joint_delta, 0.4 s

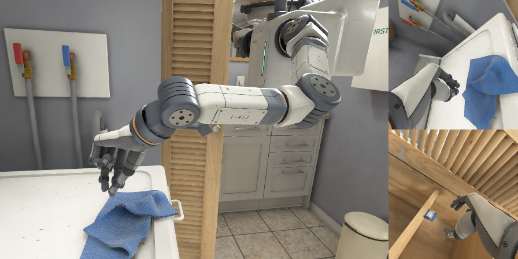R joints -19 121 -48 114 72 69 -75, 399 -345 1170, 99 -3 -12, 3 100 -1, 59, tips 15 10 124, 24 84 126, 6 83 125, -10 40 66, -22 39 59. L joints 32 50 -18 66 88 -60 -80, 539 360 1027, 35 9 -93, -53 84 -12, 0, tips 14 -39 124, 24 -51 126, 6 -53 125, -10 -40 65, -21 -39 58. Torso joints 739. Camera 471 789 1256, -19 -95 -26, -98 19 4

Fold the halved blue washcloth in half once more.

R500500500500500500500501t500499500i500500500m500500500r500500500l500500500 L574457451406463457519532t500517500i501480500m500484501r500500502l500500501
